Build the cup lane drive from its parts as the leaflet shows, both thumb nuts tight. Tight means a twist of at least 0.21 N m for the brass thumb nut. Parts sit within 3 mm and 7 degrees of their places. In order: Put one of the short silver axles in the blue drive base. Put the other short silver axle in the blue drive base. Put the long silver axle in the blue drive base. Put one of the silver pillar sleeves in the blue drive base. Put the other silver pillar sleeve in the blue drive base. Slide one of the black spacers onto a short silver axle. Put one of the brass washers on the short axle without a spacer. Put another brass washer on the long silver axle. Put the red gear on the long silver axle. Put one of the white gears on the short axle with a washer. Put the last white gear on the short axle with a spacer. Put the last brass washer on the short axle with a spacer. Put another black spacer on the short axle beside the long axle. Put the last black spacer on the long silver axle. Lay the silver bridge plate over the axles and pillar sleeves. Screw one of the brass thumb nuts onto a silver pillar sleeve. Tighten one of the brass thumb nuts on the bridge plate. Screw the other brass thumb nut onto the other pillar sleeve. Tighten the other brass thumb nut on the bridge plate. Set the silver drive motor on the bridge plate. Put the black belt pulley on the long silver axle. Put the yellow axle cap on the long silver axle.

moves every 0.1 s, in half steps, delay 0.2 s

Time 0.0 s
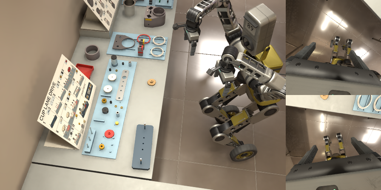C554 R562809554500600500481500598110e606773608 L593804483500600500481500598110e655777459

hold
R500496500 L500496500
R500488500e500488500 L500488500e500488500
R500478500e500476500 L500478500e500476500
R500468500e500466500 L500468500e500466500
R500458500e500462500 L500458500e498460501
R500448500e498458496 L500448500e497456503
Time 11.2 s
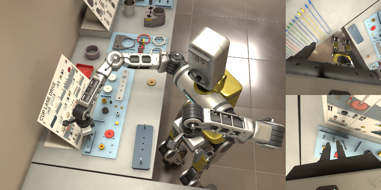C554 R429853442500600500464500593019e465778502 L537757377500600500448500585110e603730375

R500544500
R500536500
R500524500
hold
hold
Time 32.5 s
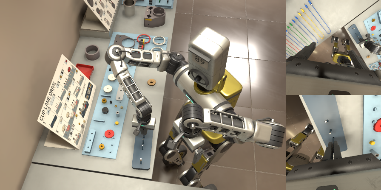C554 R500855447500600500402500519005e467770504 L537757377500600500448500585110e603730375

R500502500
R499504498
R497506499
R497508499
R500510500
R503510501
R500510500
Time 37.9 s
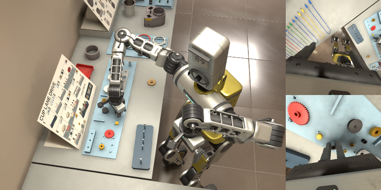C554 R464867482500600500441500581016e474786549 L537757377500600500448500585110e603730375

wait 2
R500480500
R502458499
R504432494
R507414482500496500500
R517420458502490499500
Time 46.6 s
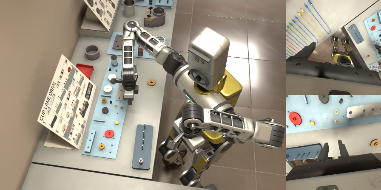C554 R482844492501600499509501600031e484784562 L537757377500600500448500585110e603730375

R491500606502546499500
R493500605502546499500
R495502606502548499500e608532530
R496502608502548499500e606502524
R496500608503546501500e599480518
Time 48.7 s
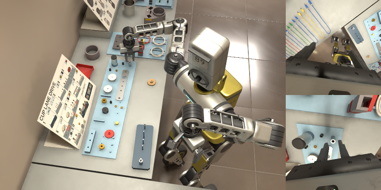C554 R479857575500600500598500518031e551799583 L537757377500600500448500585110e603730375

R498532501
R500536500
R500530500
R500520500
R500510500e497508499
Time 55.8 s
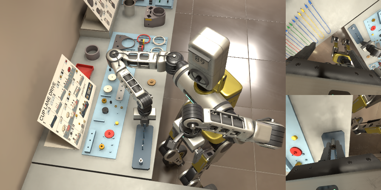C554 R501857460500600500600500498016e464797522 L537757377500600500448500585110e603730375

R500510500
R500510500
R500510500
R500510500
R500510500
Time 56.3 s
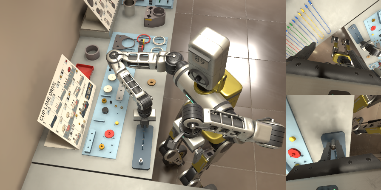C554 R501860460500600500600500498016e464798522 L537757377500600500448500585110e603730375

R500510500
R500510500
R500508500
hold
R500502500
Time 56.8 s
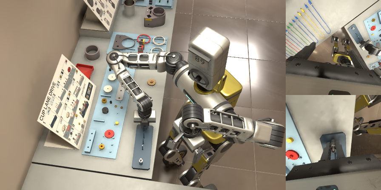C554 R501863460500600500600500498016e464800522 L537757377500600500448500585110e603730375

hold
hold
R500500500500500500511
hold
hold
hold
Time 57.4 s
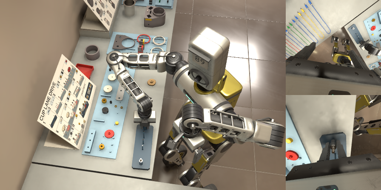C554 R501863460500600500600500498027e464800522 L537757377500600500448500585110e603730375

R500482500
R498458501
R496432506
R491418515
R472434542
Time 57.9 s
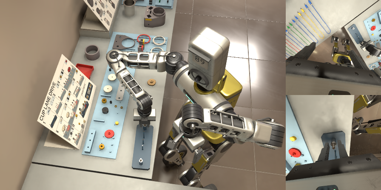C554 R501857460500600500600500498027e464798522 L537757377500600500448500585110e603730375

R454462570
R445484585502502499500
R443494585
R443498585
R444500587501502502500
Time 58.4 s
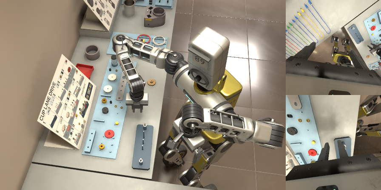C554 R490845476500600500600500497027e471791543 L537757377500600500448500585110e603730375

R445502589
R446500588
R449500589
R452500590502502499500
R454500591e562504539
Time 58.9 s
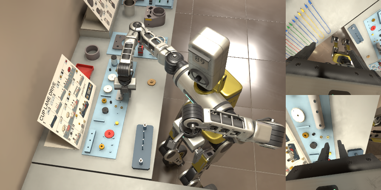C554 R475844501500600500600500496027e492792569 L537757377500600500448500585110e603730375

R455500593e561510531 Le499502503
R458500594501502502500
R459500593
R462500595
R463500596e534504509
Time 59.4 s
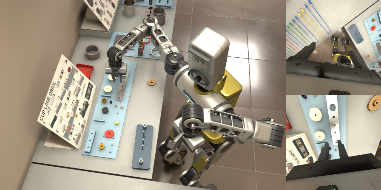C554 R462844527500600500600500494027e510793579 L537757377500600500448500585110e603730375

R466500597500502500500e527508506
R467502597
R469506591
R471514580
R478530560
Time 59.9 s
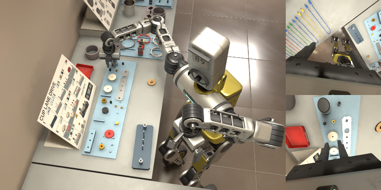C554 R453845554500600499600500494027e518794582 L537757377500600500448500585110e603730375

R485546541
R493556520503502501500
R498560505e497506497
R499550498
R499536498
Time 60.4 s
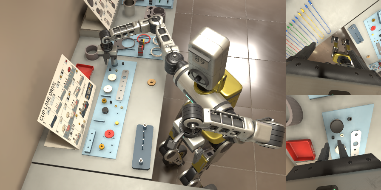C554 R448856566500600500600500493027e518793582 L537757377500600500448500585110e603730375

R500518500
R500504500
hold
R500500500
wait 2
R500508500498500501500
R498516501
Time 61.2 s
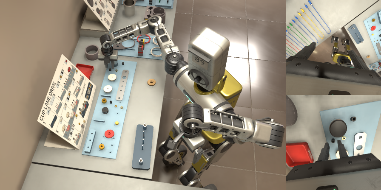C554 R448863566500600501600500493027e517793582 L537757377500600500448500585110e603730376

R499522503
R498524501
R500522500
R500516500
hold
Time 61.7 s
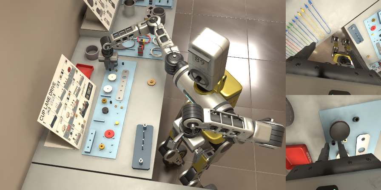C554 R448867566500600500600500493027e516793582 L537757377500600500448500585110e603730376

hold
hold
R500500500500498500473
hold
hold
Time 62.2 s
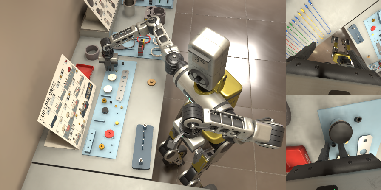C554 R448869566500600500600500493027e515793581 L537757377500600500448500585110e603730376

hold
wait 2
R500478500
R500452500
R500424500e517504504
R502406495e515506504
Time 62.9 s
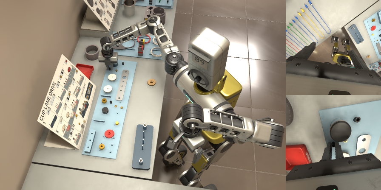C554 R448866566500600500600500494012e516793581 L537757377500600500448500585110e603730376

R510414472
R521432443
R531460419499502498500
R535484404
R537498397e484504494
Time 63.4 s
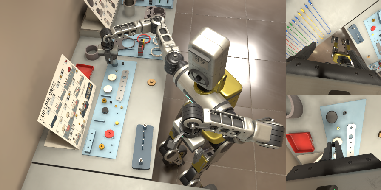C554 R451845557499600500600501493012e519793582 L537757377500600500448500585110e603730375

R537502397e475504493
R537500397e465500489
R538500397
R538500397500502500500
R537500397
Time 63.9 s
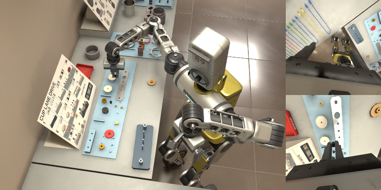C554 R461844529500600500600500493012e514793581 L537757377500600500448500585110e603730375

R537500397
R537502397
R537502397
R537500397
R537498399e419490417 Le500500500
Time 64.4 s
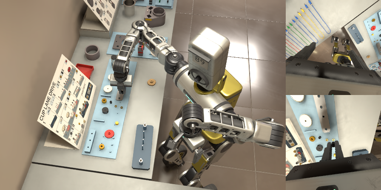C554 R472844501500600500600500492012e495792571 L537757377500600500448500585110e603730375

R537500399e423488407
R537500397498502501500e430488397
R537500397
R537500397
R537500399
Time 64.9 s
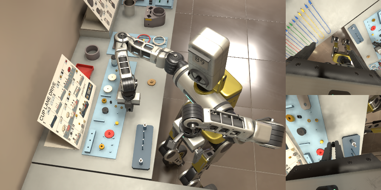C554 R483844469499600500600501491012e469789540 L537757377500600500448500585110e603730375

R537500397
R537500397
R536502402
R535506409497502499500
R527522430e509506424
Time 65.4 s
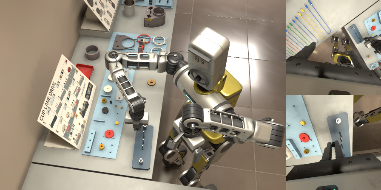C554 R492844444500600500600501491012e463789513 L537757377500600500448500585110e603730375

R515538454500500500500
R506542478
R500536496
R498520501
hold
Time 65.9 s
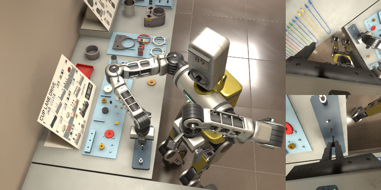C554 R498852430500600500600500490012e465792494 L537757377500600500448500585110e603730375

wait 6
R498502501
R500506500
R500508500
R500508500
R500510500
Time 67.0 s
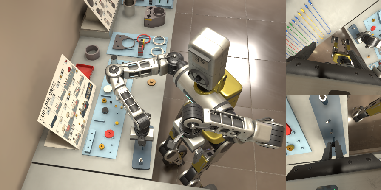C554 R497854430500600500600500490012e465794494 L537757377500600500448500585110e603730375

R500510500
R502510499
R502510499
R500510500
R500510500
